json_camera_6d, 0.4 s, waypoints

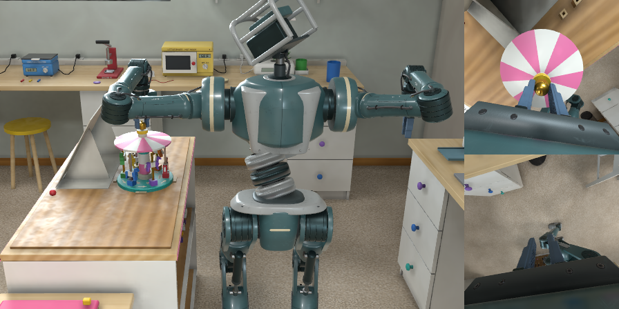R 611 -76 1935, -1 93 38, 1 38 -93, 24. L -326 -109 1999, -1 93 38, 81 -21 54, 27. Base. Camera 887, 0 -93 -38
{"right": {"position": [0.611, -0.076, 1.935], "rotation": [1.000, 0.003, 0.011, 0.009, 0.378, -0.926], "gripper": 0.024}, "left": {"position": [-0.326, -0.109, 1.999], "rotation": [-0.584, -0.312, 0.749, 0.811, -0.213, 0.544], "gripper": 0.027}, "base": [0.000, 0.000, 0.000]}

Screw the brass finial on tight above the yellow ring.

{"right": {"position": [0.611, -0.077, 1.935], "rotation": [1.000, 0.003, 0.011, 0.009, 0.378, -0.926], "gripper": 0.024}, "left": {"position": [-0.326, -0.107, 1.999], "rotation": [-0.118, -0.371, 0.921, 0.993, -0.030, 0.115], "gripper": 0.021}, "base": [0.000, 0.000, 0.000]}
